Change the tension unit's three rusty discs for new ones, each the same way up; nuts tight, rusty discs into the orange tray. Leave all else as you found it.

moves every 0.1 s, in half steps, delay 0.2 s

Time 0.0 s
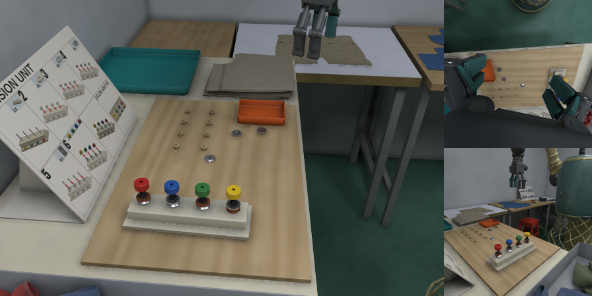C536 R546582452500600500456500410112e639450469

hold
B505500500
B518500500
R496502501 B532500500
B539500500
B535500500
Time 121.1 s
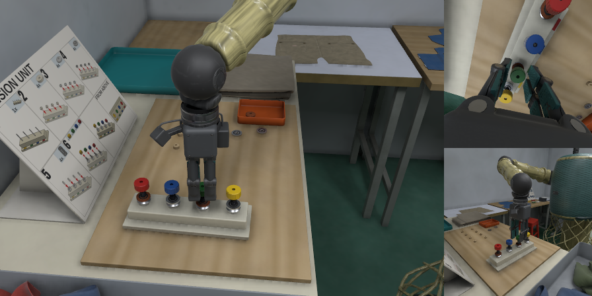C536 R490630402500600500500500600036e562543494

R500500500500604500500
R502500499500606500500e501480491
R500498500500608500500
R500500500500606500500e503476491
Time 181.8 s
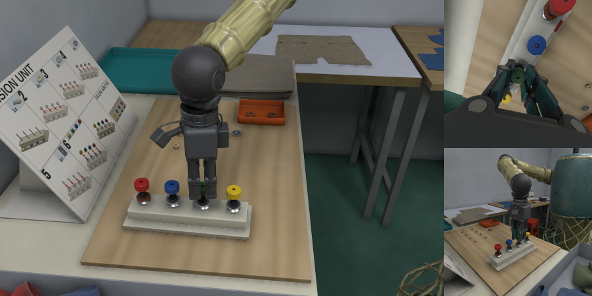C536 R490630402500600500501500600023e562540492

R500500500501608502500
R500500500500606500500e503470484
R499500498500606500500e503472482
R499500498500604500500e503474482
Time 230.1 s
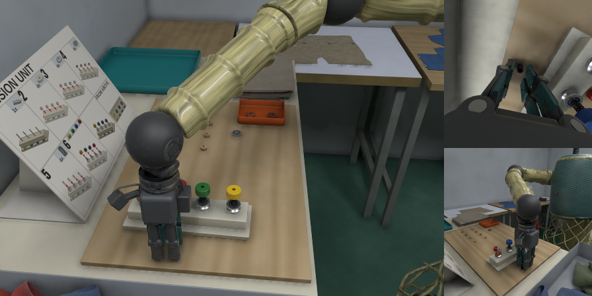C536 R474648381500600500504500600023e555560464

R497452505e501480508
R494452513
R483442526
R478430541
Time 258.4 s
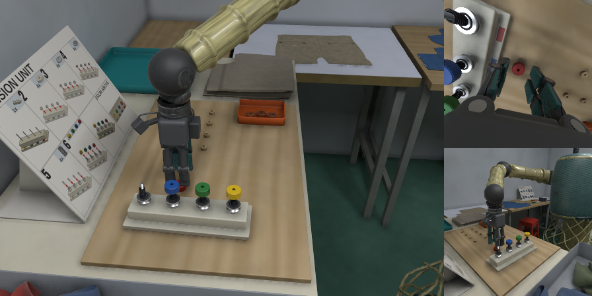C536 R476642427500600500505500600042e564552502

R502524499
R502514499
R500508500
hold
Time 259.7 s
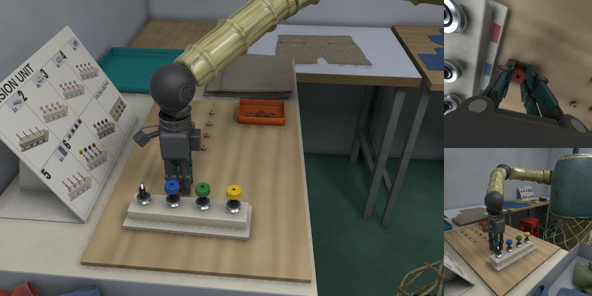C536 R476649427500600500505500600023e563556502

R502462499
R499456498e504482505
R496452495
R492448488
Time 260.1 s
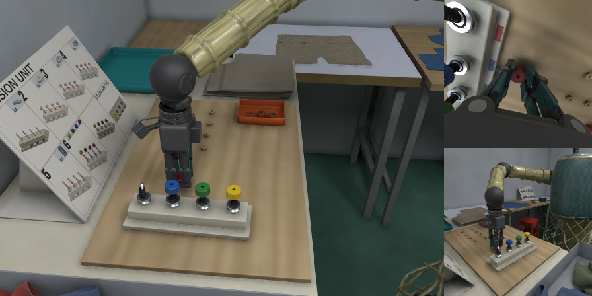C536 R476643427500600500505500600023e564553502

R480436471
R469428457e486474452
R462438449e483486440
R457454445e481494430
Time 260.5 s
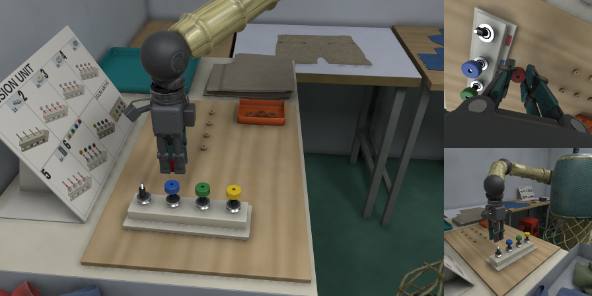C536 R473631423500600499505501600023e563547500

R458478449e481504428
R461494452e484512434
R468506460e488516443
R477512470e493516458
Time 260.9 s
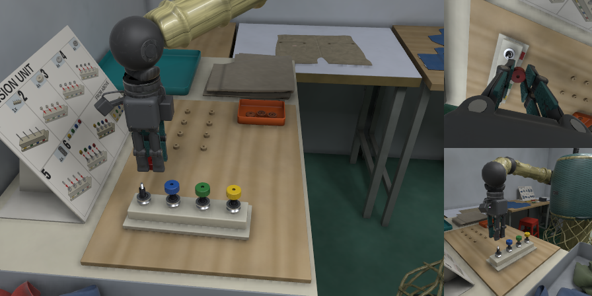C536 R464623412501600500505500600023e559546485

R488514483
R496514493501500502500
R499510498
R502506499
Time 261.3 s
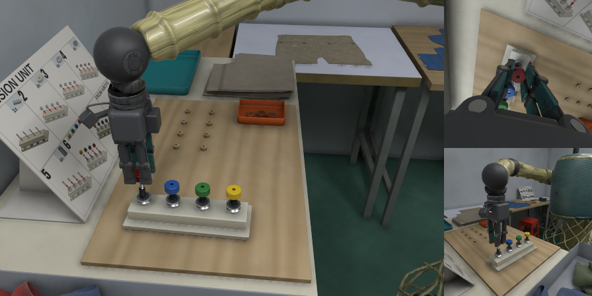C536 R460625406500600500505500600023e557549475

hold
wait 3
R503502501
R503504501
R501508502
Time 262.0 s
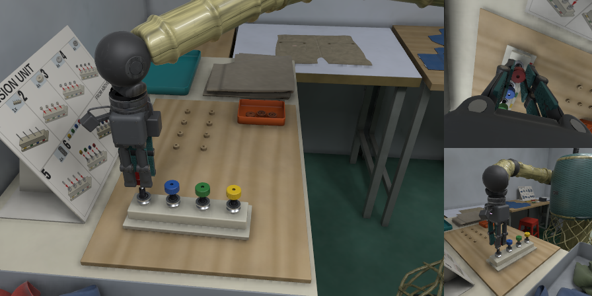C536 R460626406500600500505500600023e557550475

R500508500
R500508500
R500508500
R500508500
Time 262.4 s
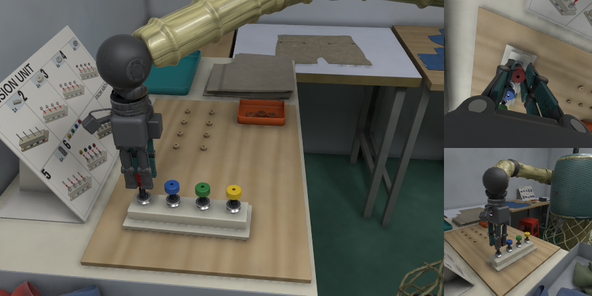C536 R460628406500600500505500600023e557551475

R500508500
R500508500
R503508501
R500500500
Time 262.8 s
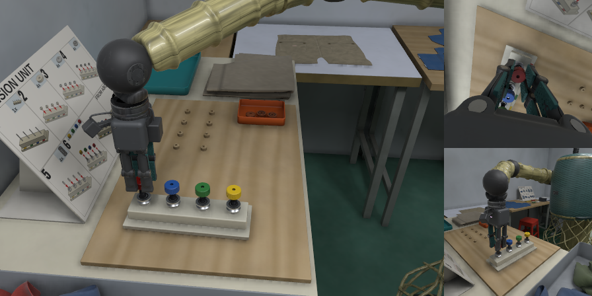C536 R460630406500600500505500600023e557551475

hold
hold
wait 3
R500500500500542500500e503482495
R501500502500584500500
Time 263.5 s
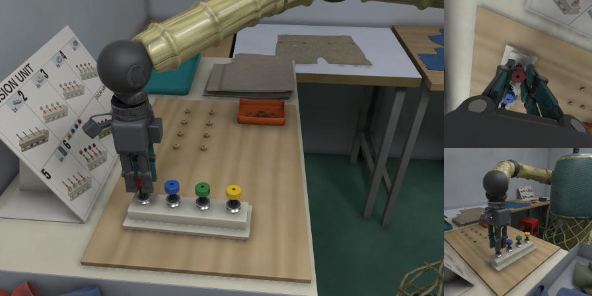C536 R460630406500600500505500600023e557551475

R501500502500602500500e500480494
R501500502500602500500
R501500502502602499500e501486491
R503502501502606499500
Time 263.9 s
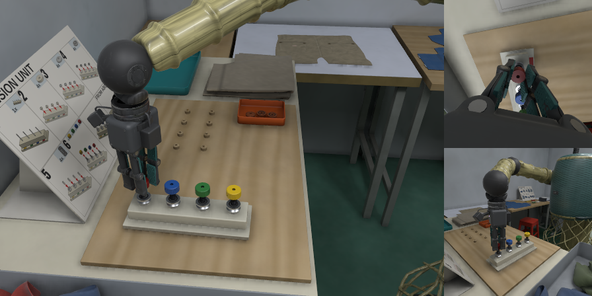C536 R460630406500600499560501580023e557548474

R503502501500608500500e499484492
R502502499500606500500
R503502501500606500500e499486492
R501502502500606500500
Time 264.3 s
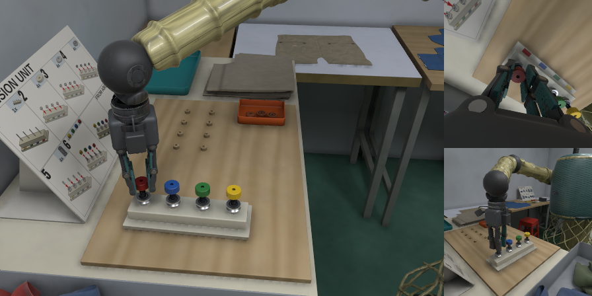C536 R460630406499600500599501514023e557544472

R501502502499608498500
R501502502501608497500e503484484
R503500501502606499500
R503500501502606499500e502484487
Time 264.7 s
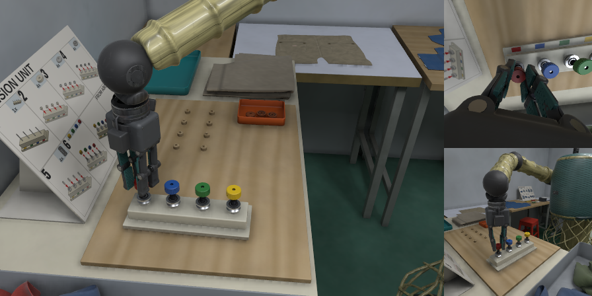C536 R460630406500600499580500439023e557540470

R503500501500606500500
R503500501500608500500
R502502499499606498500e503484482
R502502499499606498500
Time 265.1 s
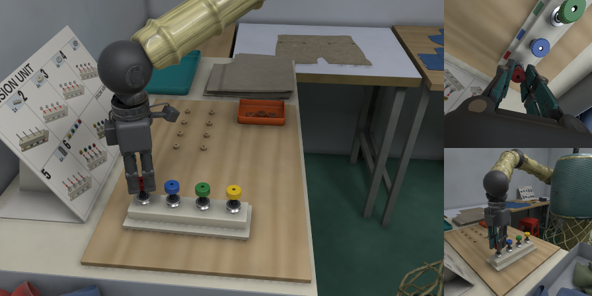C536 R460630406499600500512500401023e558536467

R502502499499606498500
R502500499501610497500e505482475
R502500499502610499500
R502500499502610499500e505482475
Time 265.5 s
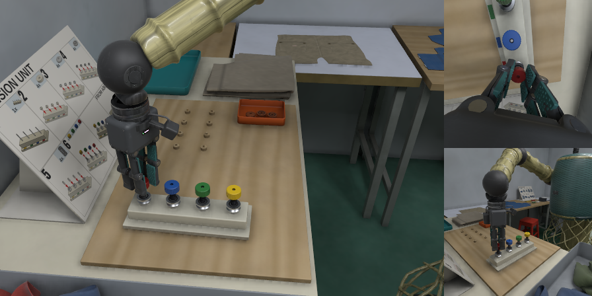C536 R460630406500600500437500422023e559532462

R502502499502612499500
R502502499500612500500
R502502499500606500500e505480471
R502502499500568500500
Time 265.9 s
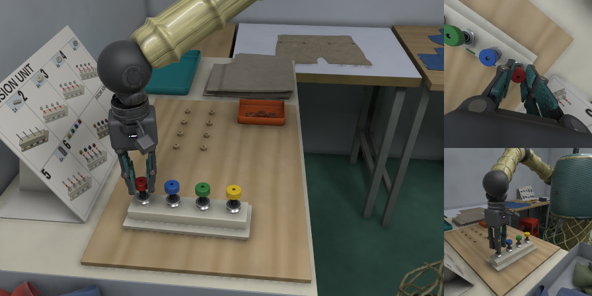C536 R460630406500600500400500494023e560528457

R502500499502526499500
hold
hold
R502502499500484500514e495512516
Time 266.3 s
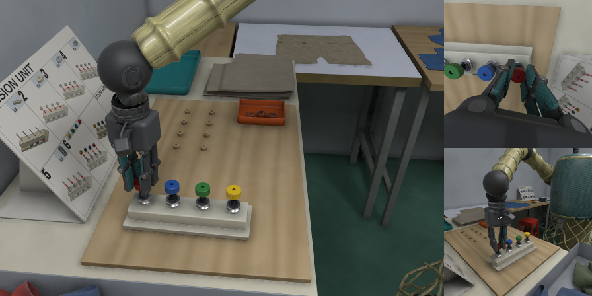C536 R460630406500600500406500535023e560525453

R500502500499466498513e492528534
R500502500499432498500e488552559
R500500500500404500500e486574578
R500500500500392500500e488592578
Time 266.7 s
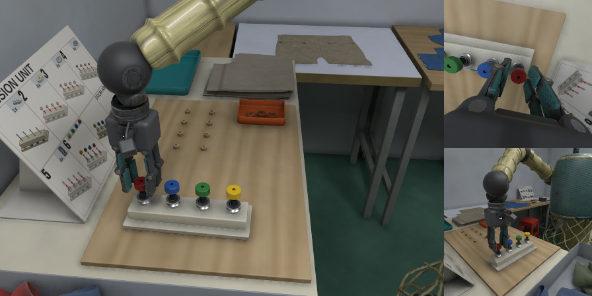C536 R460630406500600500402500518036e560528456

R498498501500388500500e492600566
R499500503500390500500e495580544
R501502502500392500500
R499502498500394500500e500520506
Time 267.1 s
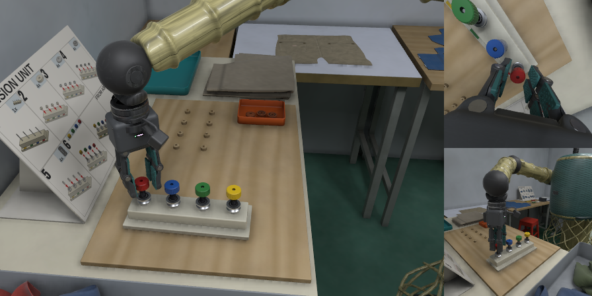C536 R460630406500600500419500441036e557545472

R501500497500398500500
R500500500500398500500e502514508
R501500502500398500500
R502500499500398500500e502510506
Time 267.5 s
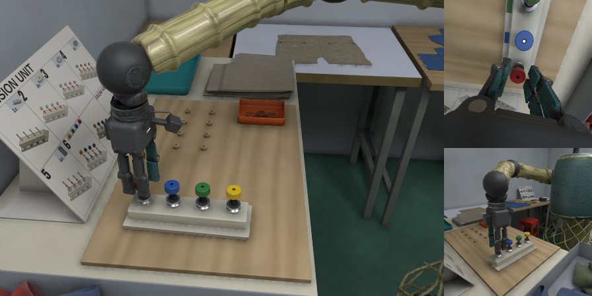C536 R460630406500600500484500401036e557552474

R500498500500400500500
R500500500500400500500e499512503
R500500500500398500500
R500500500500398500500e502512506
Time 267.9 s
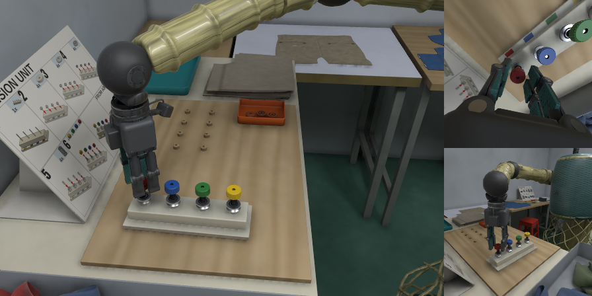C536 R460630406500600500556500417036e557554475

R499498498500398500500
R500500500500398500500e501510504
R500500500500400500500
R502500499500400500500e502510506
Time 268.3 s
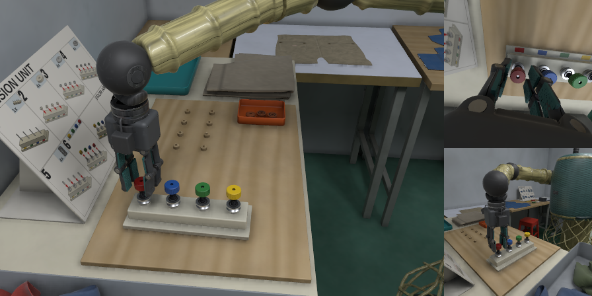C536 R460630406500600500598500480036e556556476

R502498499500398500500
R502500499500398500500e502510506
R500500500500398500500
R500500500500398500500e501506502
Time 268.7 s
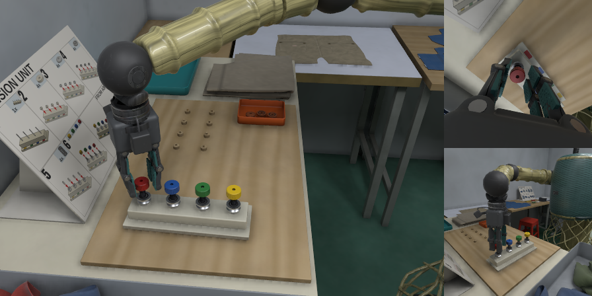C536 R460630406500600500585500552036e557558476

R499498498500398500500
R499500498500400500500e500510500
R500500500500412500482
R500502500500460500500
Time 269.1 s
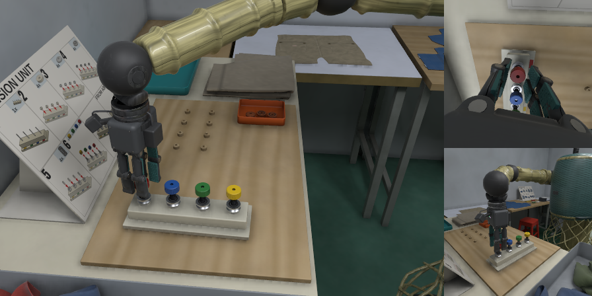C536 R460630406500600500526500597036e556559477

R500500500500516500500
R502500499500562500500e500498500
R502500499500590500500e501500502
R502500499500602500500
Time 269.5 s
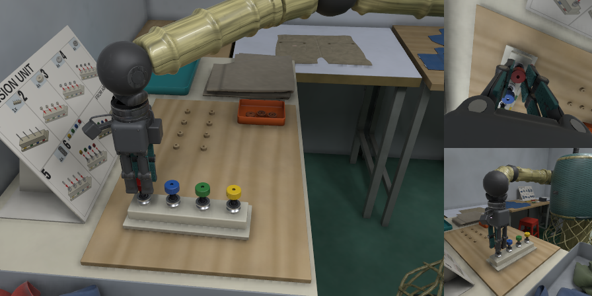C536 R460630406500600500510500599025e556559476

R503500501500602500504e501496502
R503500501500602500500
R501500502500602500500e500494500
R502500499500604500500
